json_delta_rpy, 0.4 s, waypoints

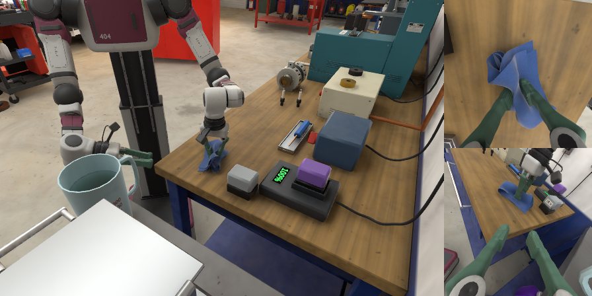R 457 54 935, 1 93 -37, 97 8 21, 34. L 438 275 906, 1 0 -100, -40 -91 0, 6. Camera 1132 156 1453, -79 16 -59, 20 98 0

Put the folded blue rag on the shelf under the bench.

{"right": {"position": {"x": 0.2, "y": 0.3, "z": 0.0}}, "left": {"position": {"x": -1.3, "y": 0.9, "z": 74.6}, "rotation": {"roll": -3.2, "pitch": -3.3, "yaw": 0.1}, "grip": 0.05}}
